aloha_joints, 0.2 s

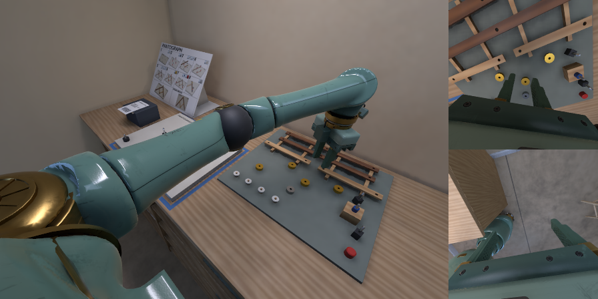R joints 169 83 -133 107 164 -147 83, 381 -468 1098, 0 0 -100, 0 -100 0, 110. L joints 92 10 -65 49 113 -127 45, 646 128 945, 0 0 -100, -57 -82 0, 34. Torso joints 265. Base. Camera 160 60 1310, 56 53 -63, 69 -73 0
[1.603, 0.168, -1.129, 0.852, 1.965, -2.217, 0.790, 0.31, 2.958, 1.448, -2.322, 1.862, 2.856, -2.562, 1.444, 1.00, 0.265, 0.000, 0.000, 0.000]

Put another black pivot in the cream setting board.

[1.604, 0.165, -1.130, 0.847, 1.963, -2.217, 0.788, 0.31, 2.956, 1.448, -2.322, 1.859, 2.855, -2.560, 1.441, 1.00, 0.265, 0.000, -0.042, 0.000]
